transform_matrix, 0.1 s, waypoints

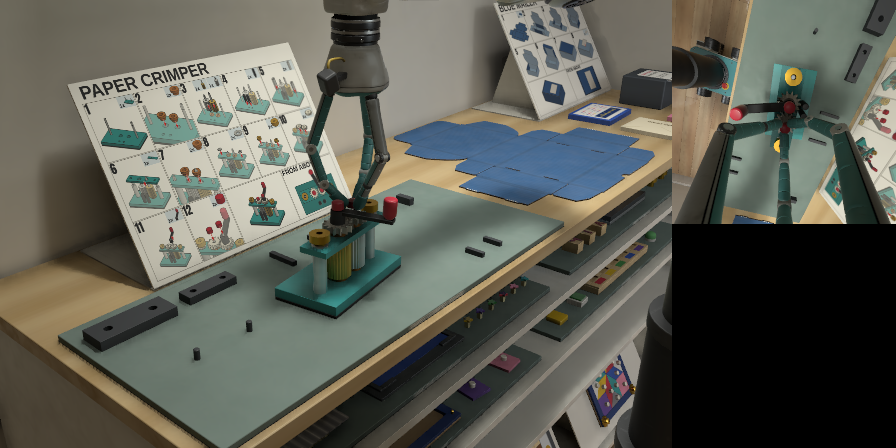R 447 33 129, 0 2 -100, 98 -18 -1, 11, tips 0 -10 199, 10 6 199, -12 8 199. Base. Camera -152 692 485, 63 -66 -40, -72 -69 -1
matrix: 0.177 0.984 -0.003 0.447 0.984 -0.177 0.021 0.033 0.020 -0.007 -1.000 0.129; gripper: 0.011; thumb: 0.000 -0.010 0.199; index: 0.010 0.006 0.199; middle: -0.012 0.008 0.199
base: 0.000 0.000 0.000

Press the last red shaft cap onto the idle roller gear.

matrix: 0.177 0.984 0.000 0.447 0.984 -0.177 0.018 0.033 0.017 -0.003 -1.000 0.126; gripper: 0.000; thumb: 0.000 -0.005 0.198; index: 0.001 0.003 0.196; middle: -0.002 0.003 0.196
